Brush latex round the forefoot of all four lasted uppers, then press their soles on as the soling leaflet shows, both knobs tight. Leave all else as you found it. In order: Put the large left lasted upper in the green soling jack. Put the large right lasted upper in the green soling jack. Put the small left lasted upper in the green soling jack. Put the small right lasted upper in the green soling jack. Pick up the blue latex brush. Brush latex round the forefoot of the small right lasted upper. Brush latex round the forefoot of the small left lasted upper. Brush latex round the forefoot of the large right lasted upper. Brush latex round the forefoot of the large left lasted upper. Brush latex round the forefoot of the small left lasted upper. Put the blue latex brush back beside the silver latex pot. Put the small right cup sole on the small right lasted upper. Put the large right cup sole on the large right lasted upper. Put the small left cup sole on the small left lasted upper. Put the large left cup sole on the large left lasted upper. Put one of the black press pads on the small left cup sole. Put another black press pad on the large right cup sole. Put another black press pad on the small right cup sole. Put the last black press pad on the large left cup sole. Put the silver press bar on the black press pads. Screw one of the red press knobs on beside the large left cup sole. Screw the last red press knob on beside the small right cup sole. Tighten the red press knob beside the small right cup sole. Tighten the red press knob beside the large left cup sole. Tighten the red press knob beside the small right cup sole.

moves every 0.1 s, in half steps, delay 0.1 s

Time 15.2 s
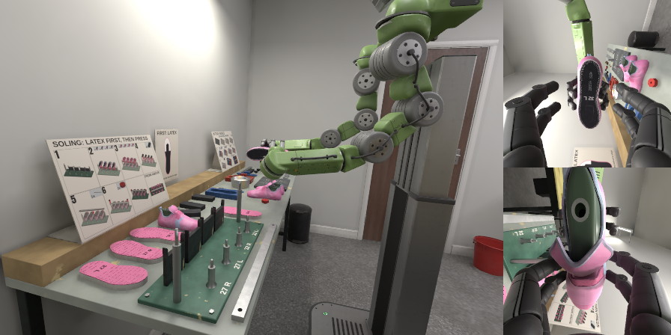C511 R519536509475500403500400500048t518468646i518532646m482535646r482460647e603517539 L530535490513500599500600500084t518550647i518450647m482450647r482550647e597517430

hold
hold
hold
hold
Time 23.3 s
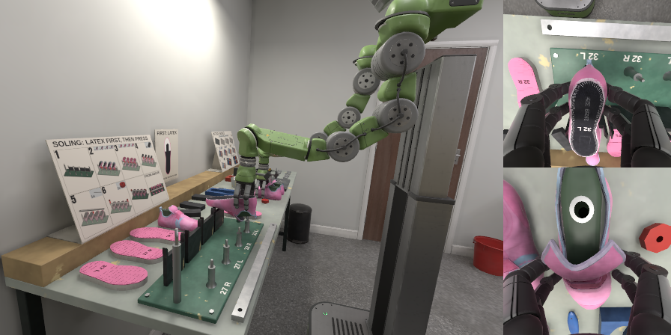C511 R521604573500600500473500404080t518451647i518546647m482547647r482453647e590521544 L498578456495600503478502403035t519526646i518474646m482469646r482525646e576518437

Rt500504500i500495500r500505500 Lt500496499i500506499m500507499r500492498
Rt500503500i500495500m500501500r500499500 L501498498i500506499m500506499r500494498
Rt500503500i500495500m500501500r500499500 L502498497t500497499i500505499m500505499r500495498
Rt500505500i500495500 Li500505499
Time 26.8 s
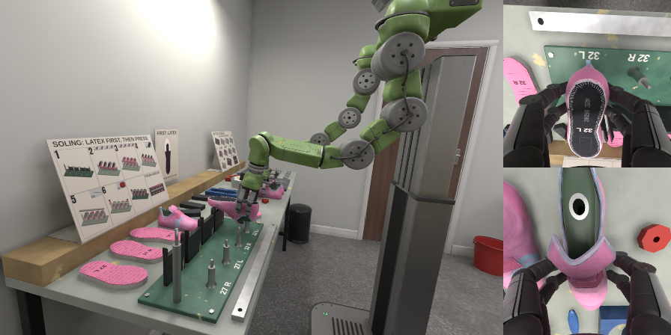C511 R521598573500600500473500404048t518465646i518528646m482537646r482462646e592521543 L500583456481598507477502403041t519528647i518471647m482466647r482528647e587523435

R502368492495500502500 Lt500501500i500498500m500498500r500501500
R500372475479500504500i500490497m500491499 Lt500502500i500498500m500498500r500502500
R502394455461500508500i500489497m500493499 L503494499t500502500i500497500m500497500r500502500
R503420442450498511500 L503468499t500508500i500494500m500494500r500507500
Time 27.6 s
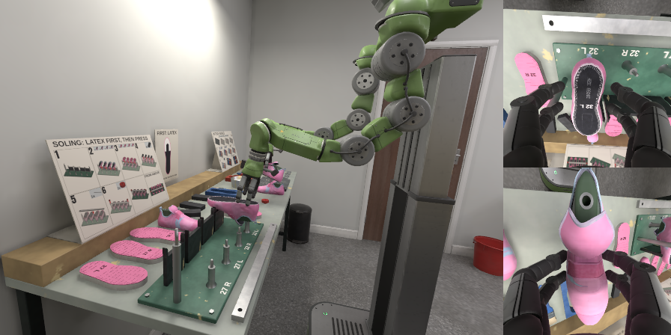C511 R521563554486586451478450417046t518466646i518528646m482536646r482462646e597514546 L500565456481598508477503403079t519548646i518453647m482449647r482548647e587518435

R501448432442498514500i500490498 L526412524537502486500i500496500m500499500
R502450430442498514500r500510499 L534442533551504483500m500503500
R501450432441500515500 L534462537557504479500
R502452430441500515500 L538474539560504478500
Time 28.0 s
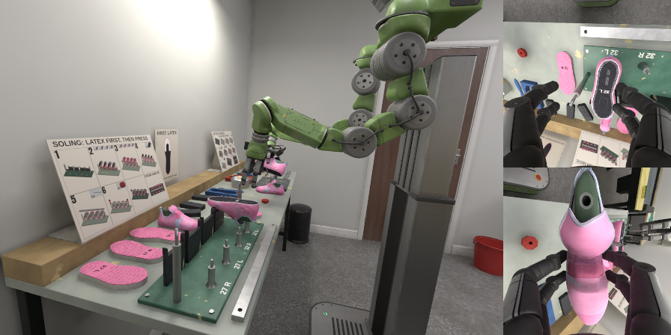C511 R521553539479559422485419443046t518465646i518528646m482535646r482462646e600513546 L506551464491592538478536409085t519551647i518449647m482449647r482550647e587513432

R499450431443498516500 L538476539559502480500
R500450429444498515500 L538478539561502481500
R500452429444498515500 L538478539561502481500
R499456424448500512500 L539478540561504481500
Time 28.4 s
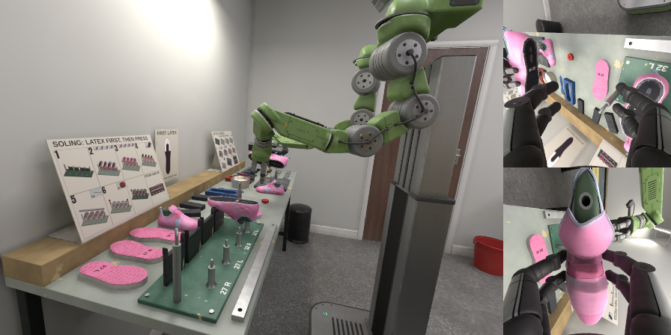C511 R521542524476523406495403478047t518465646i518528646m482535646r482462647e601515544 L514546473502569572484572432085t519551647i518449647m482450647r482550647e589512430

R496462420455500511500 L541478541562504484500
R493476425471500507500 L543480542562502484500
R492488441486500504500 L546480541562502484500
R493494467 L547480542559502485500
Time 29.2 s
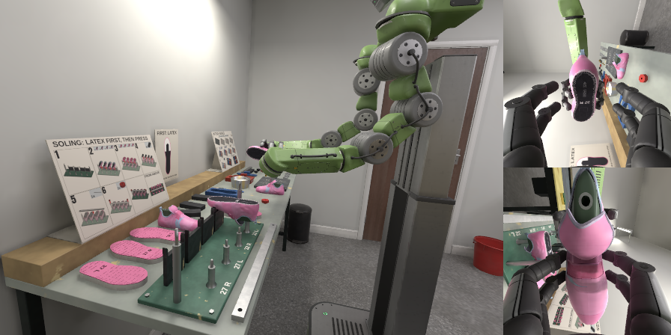C511 R519536508475500403500400500047t518465646i518528646m482535646r482462647e603518538 L529537489512503599499600497085t519551647i518449647m482450647r482550647e597518430

hold
L503498499
L503498499
R503498499
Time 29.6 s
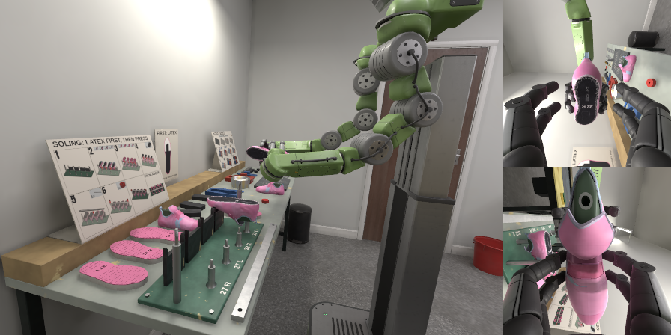C511 R519536508475500403500400500047t518465646i518528646m482535646r482462647e603518538 L530537490513500599500600500085t519551647i518449647m482450647r482550647e597518430

hold
R503496499 L503496499
R503494499 L503494499
hold
hold
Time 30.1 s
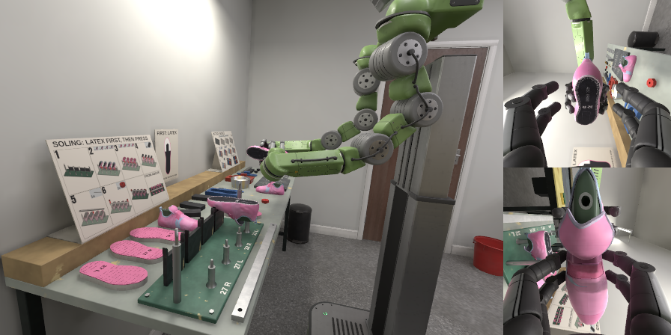C511 R519536508475500403500400500047t518465646i518528646m482535646r482462647e603518538 L530536490513500599500600500085t519551647i518449647m482450647r482550647e597518430

R501496498
hold
L502498505502504501500t500496500i500504500m500504500r500496500
L504498518502514501500i500505500
L503500531499526502500t500496500i500505500m500504500r500495500
L502500538499532502500t500497500i500505500m500504500r500495500
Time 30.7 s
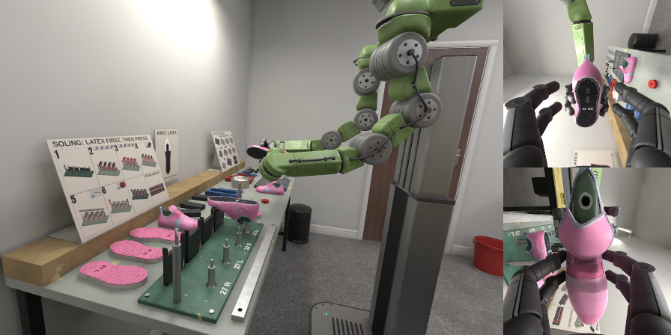C511 R519536508475500403500400500047t518465646i518528646m482535646r482462647e603518538 L530536492519500598500600500078t519547647i518453647m482453647r482547647e591518431

L502500538499532502500i500505500m500504500r500495500
L503500531500526500500t500498500i500505500m500504500r500495500
L504498521499518502500t500498500i500505500m500505500r500495500
L504498509t500497500i500505500m500505500r500495500
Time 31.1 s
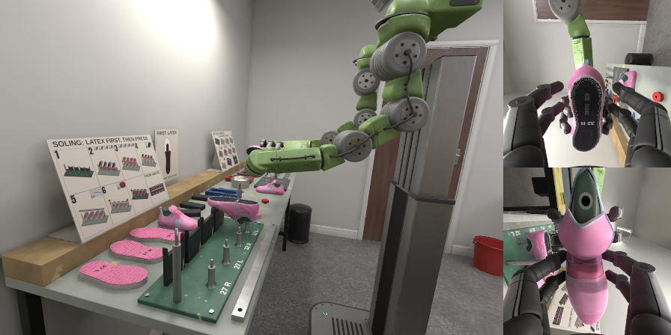C511 R518536508475500403500400500047t518465646i518528646m482535646r482462647e603518538 L531537499539500592499600501070t519545647i518458647m482457647r482542647e580516433

L503498502499504502500t500496500i500505500m500505500r500495500
Lt500495500i500505500m500505500r500495500
L503498499500500500500t500495500i500505500m500505500r500495500
Lt500495500i500505500m500505500r500495500
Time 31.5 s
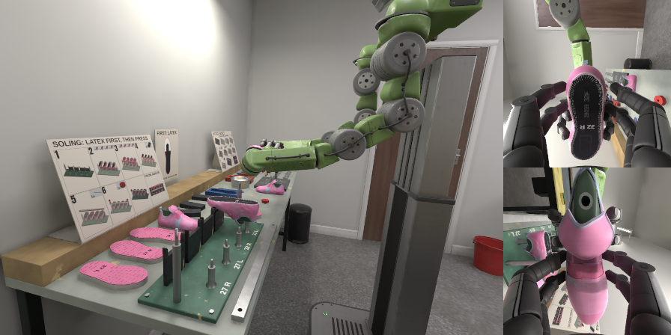C511 R519536508475500403500400500047t518465646i518528646m482535646r482462647e603518538 L531536500542500591499600500060t519540647i518464647m482463647r482536647e579516434

Lt500495500i500505500m500505500r500495500
Lt500495500i500505500m500505500r500495500
Lt500494500i500505500m500506500r500495500
Lt500494500i500501500m500506500r500500499
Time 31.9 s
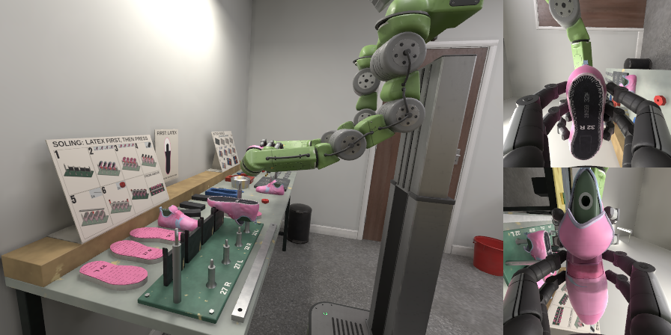C511 R519536508475500403500400500046t518465646i518528646m482535646r482462647e603518538 L531537500541500591499600500049t519534647i518469647m482468647r482532647e579516434

Lt500494500i500499500m500502500
Lt500494500i500499500m500500499
Lt500498499i500503499m500503499r500498500
Lt500495498i500510498m500511497r500491499
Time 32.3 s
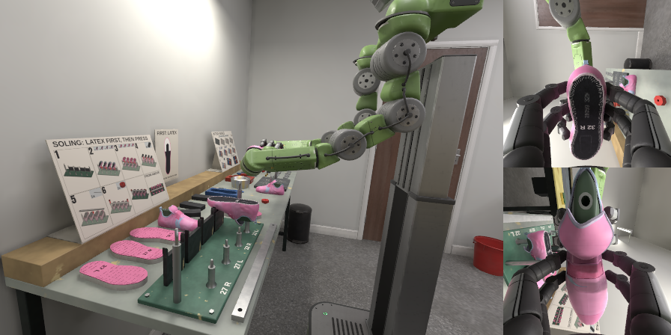C511 R519536508475500403500400500046t518465646i518527646m482535646r482462647e603518538 L531536500541500591499600500044t519528647i518468647m482469647r482533646e579516434

Lt500491497i500517496m500518495r500485497
Lt500488497i500518496m500520495r500482496
R504498500t500507499i500493498m500496500r500509498 Li500516496
Rt500503499i500498499m500499500r500504499 Lt500489497m500517495
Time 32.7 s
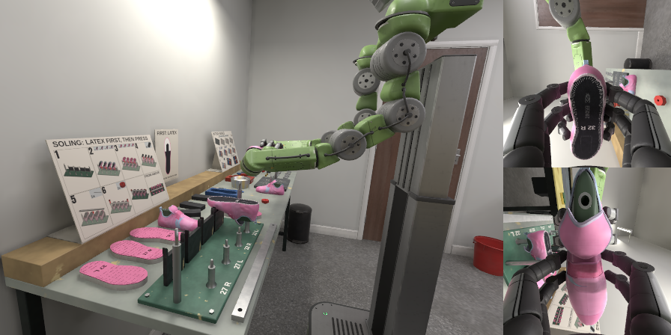C511 R519536508475500403500400500044t518466646i518526646m482533646r482462646e603518538 L531536500541500591499600500038t519526646i518472646m482473646r482530646e579516434

R503496499t500499500i500501500m500502500r500499500 L501496498
R503494499t500498500i500502500m500503500r500498500 L501494498
R503494499t500497500i500503500m500504500r500498500 L501494498
R503494499t500497500i500504500m500504500r500498500 L503494499
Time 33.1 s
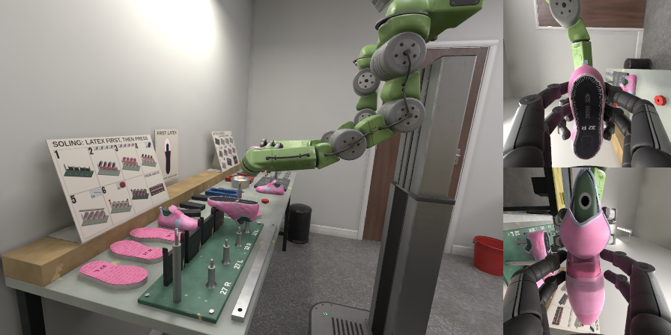C511 R519535508475500403500400500048t518463646i518528646m482536646r482459646e603518538 L531536500541501591499600500037t519526646i518472646m482474646r482530646e579516434

R503494499t500496500i500506500m500505500r500496500 L503492499
Rt500491501i500517501m500510501r500490501
R503496502t500486500i500521501m500515501r500484500 L503494499
R510496524t500483500i500523500m500518500r500483500
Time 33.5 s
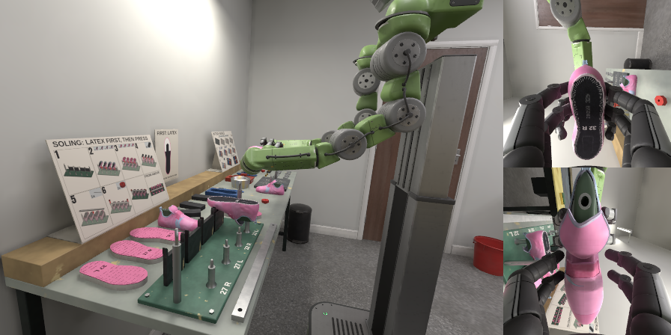C511 R519535508475500403500400500073t518454647i518542647m482546647r482450647e603518538 L531535500541501591499600500037t519526646i518472646m482474646r482531646e579516434

R516498553t500485500i500519500m500516500r500486500 L501496498m500515496
R522500581r500493500 L494498483491498504500
R525504599505500498500r500499500 L482500462478496511500
R526516606521500496500 L470502442465494517500
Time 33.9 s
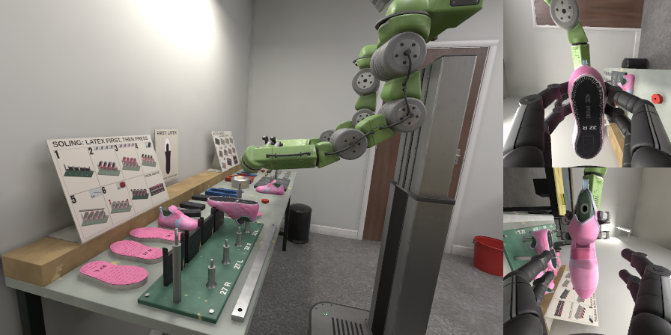C511 R522535523475501403500400499106t518439647i518561647m482561647r482437647e602516544 L529536497540508591496600493037t519526646i518473646m482475646r482531646e579515433

R524530605540498490500 L461502426459494521500
R518540599553498486500 L457502417453494522500
R515546593559500485500 L455504416451494523500
R512548589561500486500 L455504416450494525500
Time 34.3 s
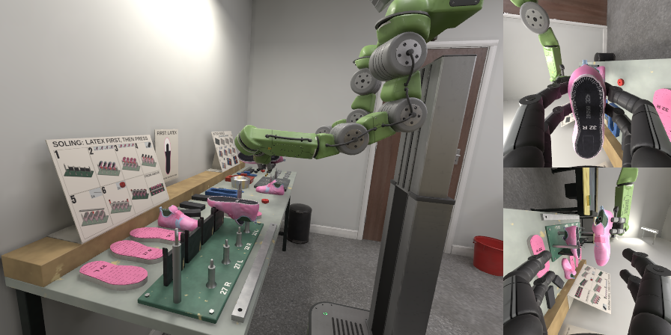C511 R526544544477534409492406467106t518439647i518561647m482561647r482438647e600512552 L520538481532542585484591461037t519526646i518473646m482474646r482531646e577510430

R512550589562500484500 L454504417449492522500
R514550590563500482500 L456504418449492522500
R513550587563500485500 L456504418449494522500e484472496
R511548586563500485500e495508502 L458508419447494521500m500514496r500482495e487470499
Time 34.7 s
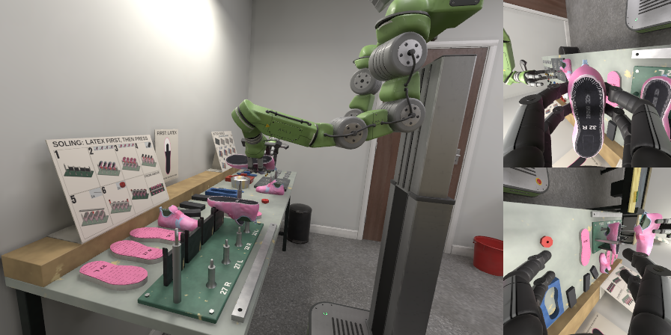C511 R528555563482570431483429432107t518439647i518561647m482561647r482438647e598511555 L510540464520573566475568432037t519526646i518473646m482474646r482531646e574505428

R511550586563500485500e494502499 L456510418447494521500e487478502
R511550586563500485500e493496496 L456516418448492519500e486498504
R511552586563500485500 L456522418448492519500
R513550580561500486500 L457530421448492519500
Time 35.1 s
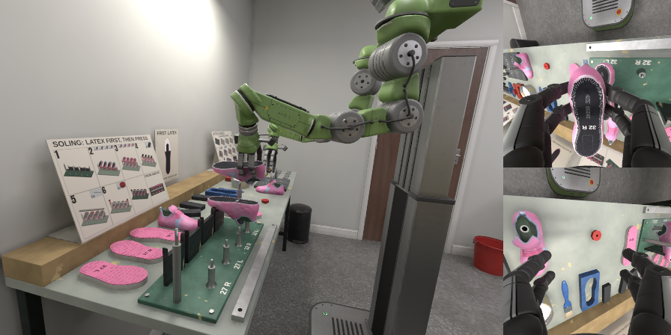C511 R531567582492594466477465409107t518439647i518561647m482561647r482438647e596512554 L501545446507593536472536411037t519526646i518472646m482474646r482531646e572504428

R510546572555500487500 L456534423448494519500
R509538558545500489500 L464550434455494516500
R506526542534500492500 L473566450465496513500
R505512524521500496500 L487582470479498509500
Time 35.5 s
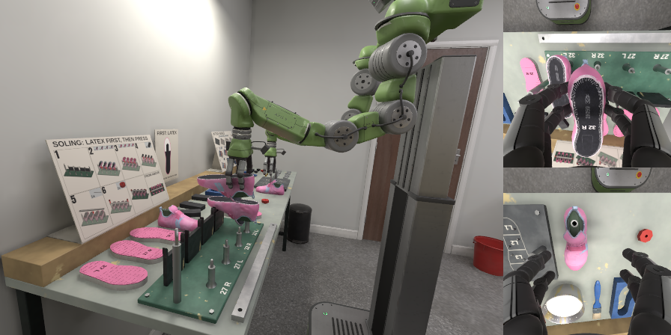C511 R532575595500600496475496403107t518439647i518561647m482561647r482438647e595516552 L492556432497600506474505404037t519526646i518472646m482474646r482530646e570512430

R502504508 L498586487490500506500
L504578497
R503498499 L502560501498500503500
L502534501
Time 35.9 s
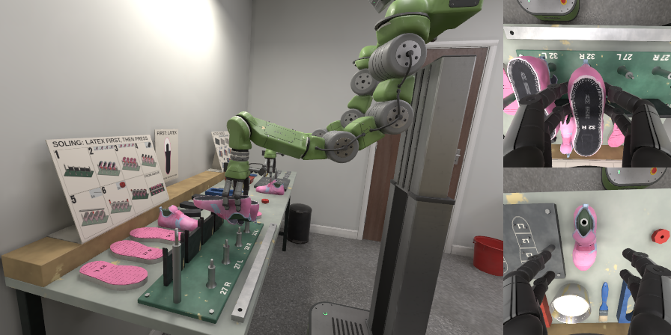C511 R532576596500600500475500403107t518439647i518561647m482561647r482438647e595517552 L491572430496600502475500403037t519526646i518472646m482474646r482530646e571518430

hold
hold
hold
L503498499501500503500
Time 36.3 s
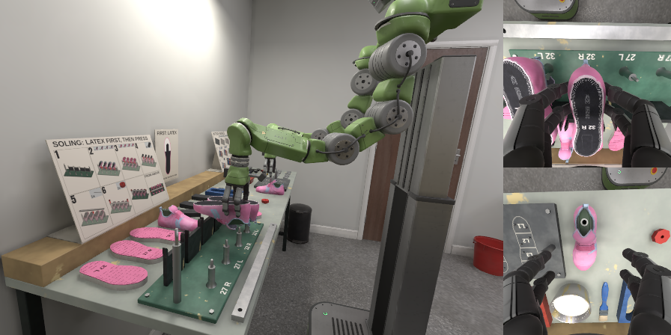C511 R532576596500600500475500403107t518439647i518561647m482561647r482438647e595517552 L492574430495600501474500403037t519526646i518472646m482474646r482530646e572519430

R503500499t500502500i500499500m500499500r500501500
R502518501t500505500i500496500m500495500r500504500 L499508502500502500500
R502544505500504500500t500505500 L495520504501504498500
R501568507i500496500m500495500r500504500 L495520504
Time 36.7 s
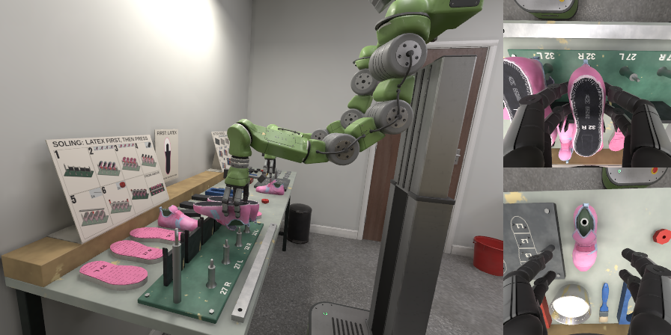C511 R532580597501600500475500403100t518443647i518558647m482558647r482441647e595518552 L491577431496600501473500404037t519526646i518472646m482474646r482530646e571519430

R500582509501504503500t500502500i500496500m500495500r500504500
R502584505i500496500m500495500r500504500 L503500499
R503578502502502501500t500502500i500496500m500495500r500504500
R503562499t500503500i500496500m500495500r500504500
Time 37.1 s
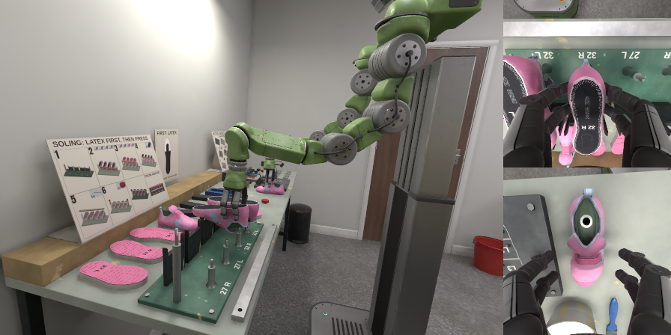C511 R532597598500600499473500404093t518445647i518554647m482552647r482446647e593519554 L490578431496600502473500404037t519525646i518473646m482474647r482530646e571519430

R501546498t500503500i500496500m500495500r500505500
R501526498t500503500i500495500m500495500r500505500
Rt500503500i500495500m500495500r500505500
Rt500503500i500495500m500495500r500505500
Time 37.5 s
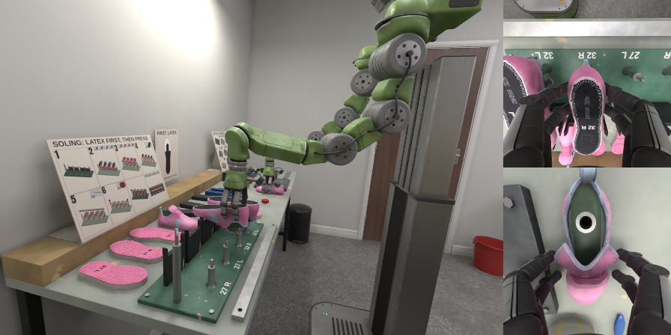C511 R532604598500600500472500404084t518449647i518549647m482547647r482451647e592519555 L490578431496600502473500404037t519525646i518473646m482474647r482530646e571519430

Rt500504500i500495500m500495500r500505500
Rt500504500i500495500m500495500r500505500
Rt500504500i500495500m500495500r500505500
Rt500504500i500495500m500495500r500505500
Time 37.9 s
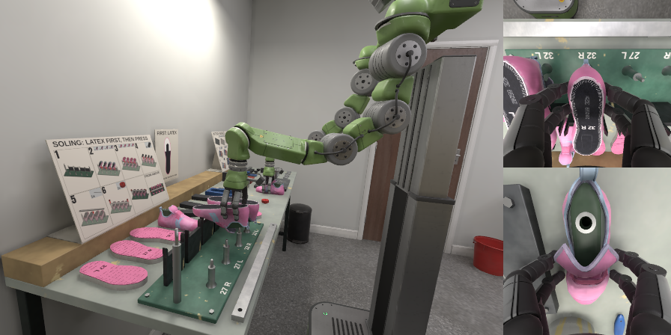C511 R532604598500600500472500404074t518453647i518543647m482542647r482457647e592519554 L490578431496600502473500404037t519525646i518473646m482474647r482530646e571519430

Rt500503500i500495500m500499500r500505500
Rt500504500i500495500m500501500r500501500
Rt500505500i500495500r500499500
R502498497t500505500i500495500
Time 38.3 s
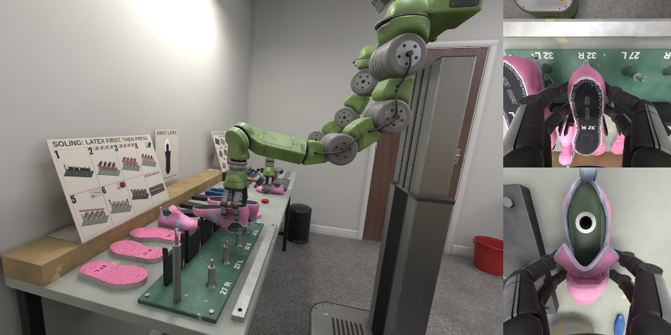C511 R532604598500600500472500404064t518458647i518538647m482542647r482458647e592519554 L490578431496600502473500404037t519525646i518473646m482474647r482530646e571519430

Rt500505500i500500499
Rt500505500i500501500
Rt500505500 Lt500494499i500510498m500511497r500486496
Rt500505500 L503500499500500500500t500496499i500507499m500509498r500489497
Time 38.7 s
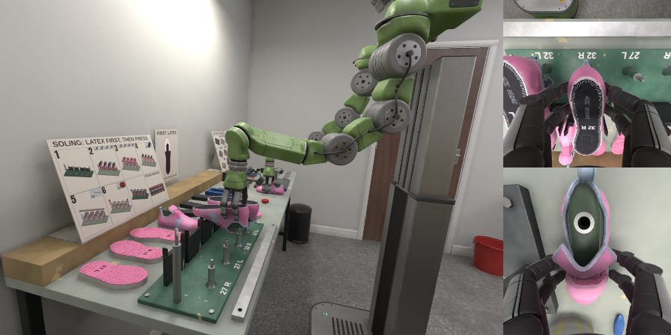C511 R532604598500600500472500404058t518464647i518538647m482542647r482457647e592519554 L490578431496600502473500404037t519526646i518473646m482474647r482530646e571519430

Rt500505500 Lt500497499i500505499m500507498r500492498
Rt500505500 L504502497t500498499i500504499m500506498r500493498
Rt500501500i500498500m500498500r500502500 Lt500498500m500505499r500494499
Rt500505498i500491498m500491499r500509499 Li500503500
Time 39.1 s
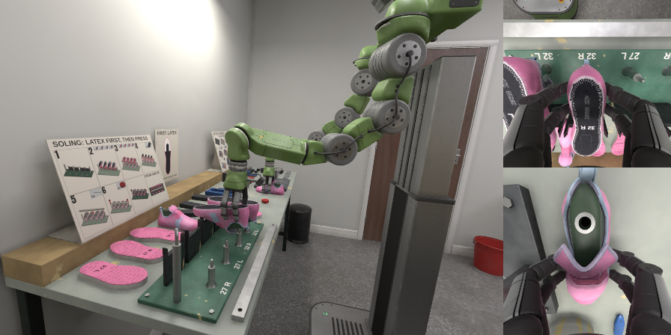C511 R532604598500600500472500404055t518468647i518539647m482542647r482457647e592519554 L491578431496600501473500404040t519527646i518471646m482472647r482531646e571520430

Rt500510497i500484497m500484498r500516498 Lm500505499r500495500
Rt500512497i500482497m500482498r500518498 Li500503500
L503500502t500498499
Lm500505499r500495499
R502496501i500486498m500486498r500515498 L503500502
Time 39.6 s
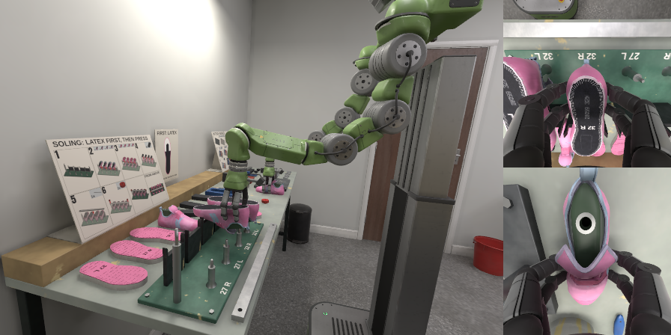C511 R532604598500600500472500404048t518471646i518534646m482537647r482461646e592519554 L491578431496600501473500404041t519528646i518470647m482471647r482532646e571520430

L504500500i500503499
L505500498
L505502496
Lt500497500
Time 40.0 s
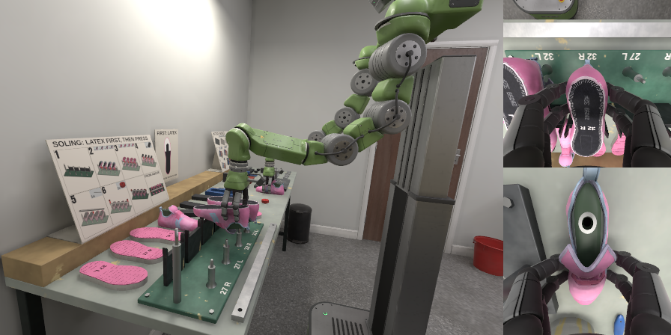C511 R532604598500600500472500404044t518472646i518533646m482535647r482463647e592519554 L491578431496600501473500404042t519528646i518470646m482471647r482533646e571520430

L506502497i500503500
L506502497501500503500
Ri500488497 L505504498502500505500
Rr500511498 L505506498502500508500
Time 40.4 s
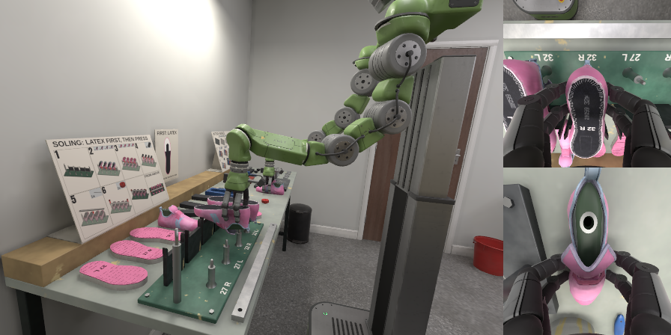C511 R532604598500600500472500404043t518473646i518532646m482534646r482464646e592519554 L492579431495600502473500404043t519528647i518470647m482471647r482533646e573521430

L505506498502500508500
Ri500489498 L506506497503500511500
Rm500491498 L506508497503500511500
L508510498501500510500
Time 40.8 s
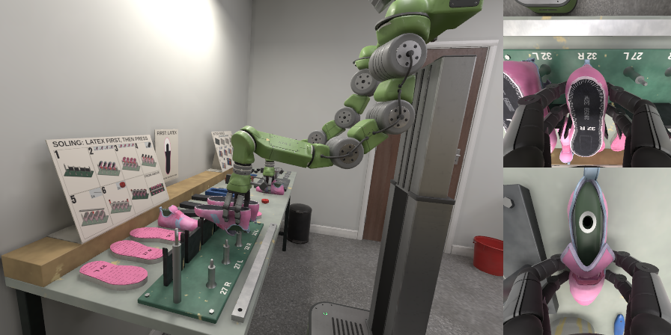C511 R532604598500600500472500404042t518473645i518531646m482533646r482464646e592519554 L492580430488599504473500404043t519528647i518470647m482471647r482533646e578523430

Rr500511498 L505508498502500508500
L505506498502500508500
L505506498
L503504499501500503500
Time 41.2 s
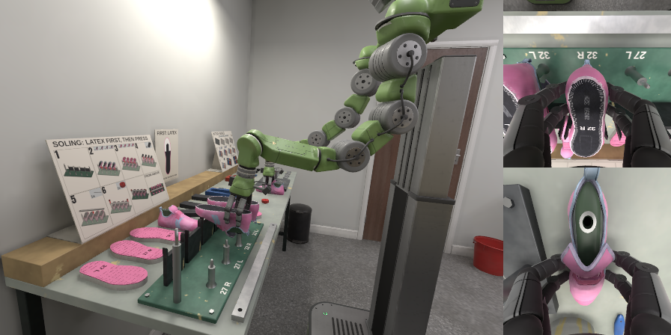C511 R532604598500600500472500404042t518473645i518531646m482533646r482465646e592519554 L493582430482598505473500404043t519529647i518470647m482471647r482533646e581525429

hold
hold
Rt500506499 L501498498
hold
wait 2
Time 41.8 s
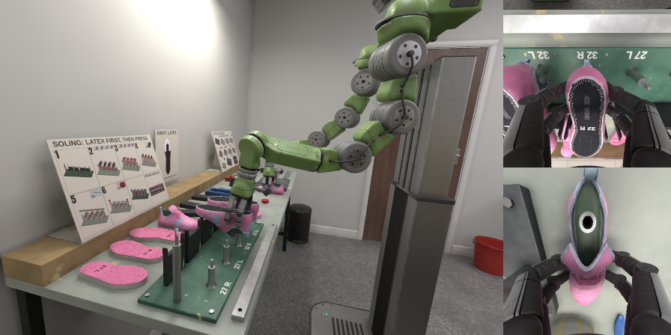C511 R532604598500600500472500404042t518473646i518531646m482533646r482465646e592519554 L493582430482598505473500404043t519529647i518470647m482470647r482533646e581525429

L503496499
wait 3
R503466499 Lm500505499r500495499
R503430499 L501500498t500499500i500501500m500502500r500498500
R501396498 Lt500501500i500499500m500499500r500501500
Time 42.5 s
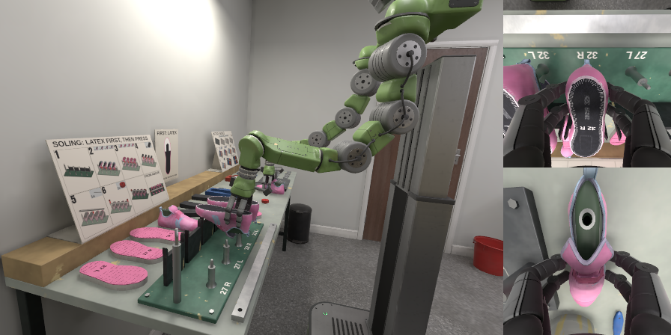C511 R532597598500600500472500404042t518473646i518531646m482533646r482465646e594519553 L493582430482598505473500404043t519529647i518470647m482470647r482533646e582525429

R501380494497500501500 Lm500499500
R497376476486500504500 Lt500502500i500498500m500498500r500502500
R496388454474500506500 L503494499t500502500i500498500m500498500r500502500
R494414433460498510500 L502470501t500504500i500496500m500496500r500504500
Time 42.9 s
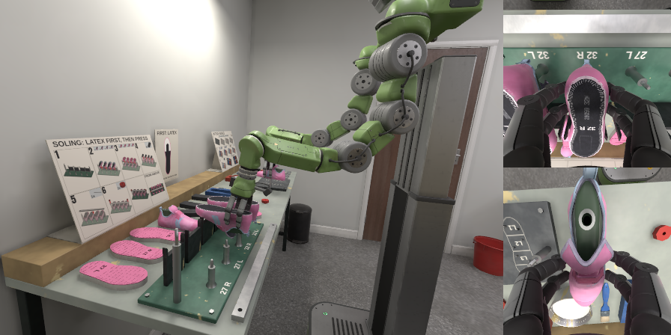C511 R531574593497600492472492404042t518473646i518531646m482533646r482465646e596516552 L493582430482598505473500404047t519531647i518467647m482468647r482535646e581525429

R491438417450498511500 L504442505503500499500t500510500i500491500m500491500r500509500
R492452411446498511500 L513416518512500495500t500517499i500485499m500485499r500516500
R491454410445498513500 L525410532526500490500t500515499i500487499r500512500
R492454408444498515500 L535424549541502484500t500507500i500493500m500492500r500505500
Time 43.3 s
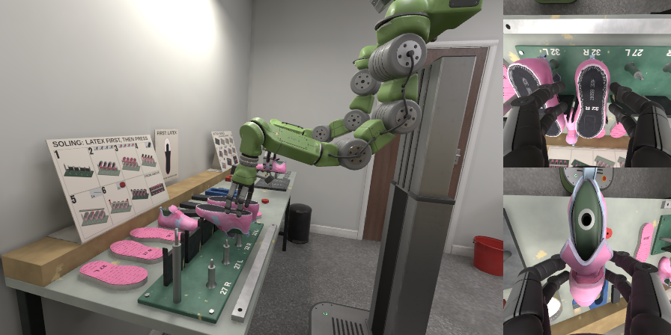C511 R529563575488591460476458413042t518473646i518531646m482533646r482465646e597511553 L495567434484598513473509404077t519547647i518454647m482455647r482549647e581521429

R491454406444498515500 L541448562550502480500m500498500r500499500
R491454406447500514500i500490498 L545462566553500479500t500498500r500497500
R489456405447500514500 L544464568555500480500i500501500
R489458405445498513500 L544464568556500481500
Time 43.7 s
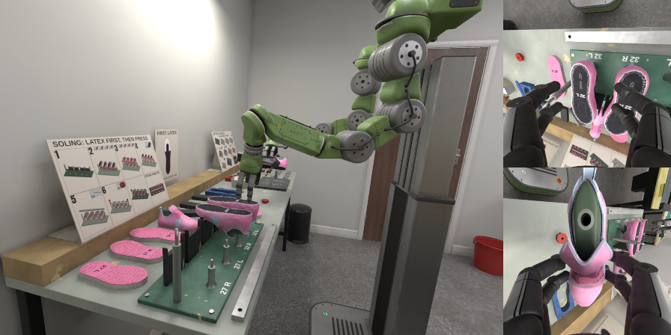C511 R526554555481569430482427434042t518473646i518531646m482533646r482464646e599508551 L504558448496588546476544414079t519547647i518452647m482453647r482548647e582516428

R491456406445498513500r500512498 L546464569557502479500
R491456406445498513500 L548464570556502481500
R491458406446500516500e507520479 L547464572558500482500
R489458405446500516500e506526476 L547466572558500482500
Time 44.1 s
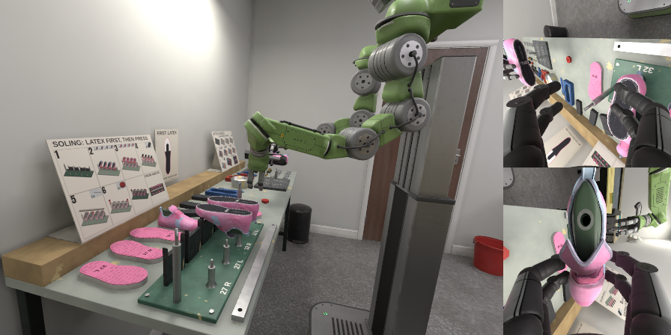C511 R524545536476537410491407465042t518473646i518531646m482533646r482464646e601510548 L513550464506564576484576437078t519547647i518453647m482453647r482547647e585515427

R490460403447498514500 L546466569557500484500
R487462404453498510500 L548466570557500484500
R486470405463500509500 L547468572559500485500
R487482420476500505500 L544470568555500487500
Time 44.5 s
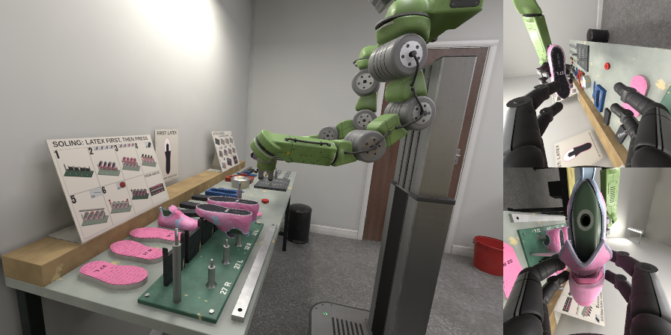C511 R521537516476505403499400495042t518473646i518531646m482533646r482464646e602514541 L522542479511530595493595471078t519547646i518453647m482453647r482547647e591517429

R489490441 L540474559548500488500
R495496468496502500500 L531478547537500491500
L523484533527500492500
L514490517515500497500
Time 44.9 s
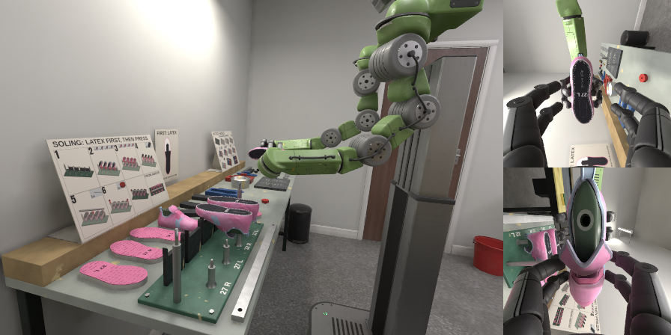C511 R519536508475500403500400500042t518473646i518531646m482533646r482464646e603516538 L528537489512503599500600497078t519547647i518453647m482453647r482547647e596519430

hold
hold
hold
hold
L507498520t500498500i500502500m500502500r500497500
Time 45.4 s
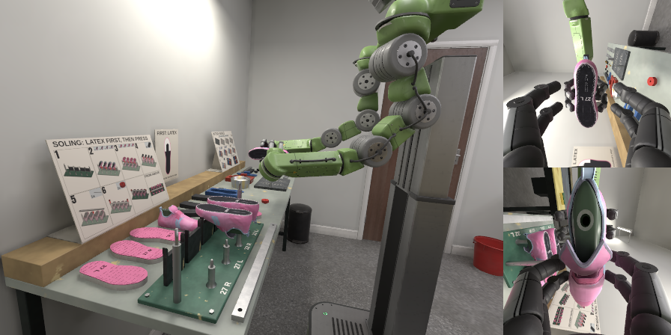C511 R519536508475500403500400500042t518473646i518531646m482533646r482464646e603516538 L529536490513500599500600500078t519547647i518453647m482453647r482547647e596520430

L513498542498500499500t500496500i500505500m500505500r500495500
L517498555
L516498553499500497500t500496500i500505500m500505500r500495500
L514498544499500497500t500495500i500505500m500505500r500495500
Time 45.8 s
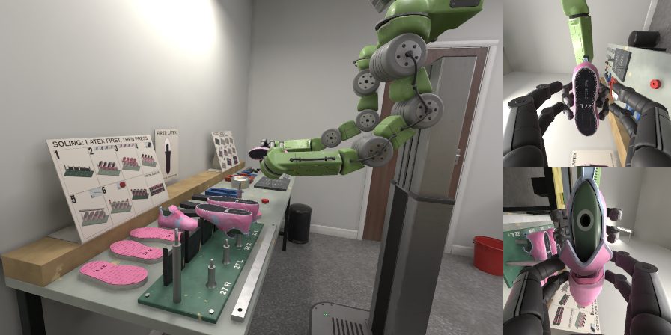C511 R519536508475500403500400500042t518473646i518531646m482533646r482464646e603516538 L531536498513501599501600499071t519544646i518457647m482457647r482543647e598520431

L511498534498500499500i500505500m500505500r500495500
L506498517t500495500i500505500m500505500r500495500
Lt500495500i500505500m500505500r500495500
L503500499t500495500i500505500m500505500r500495500
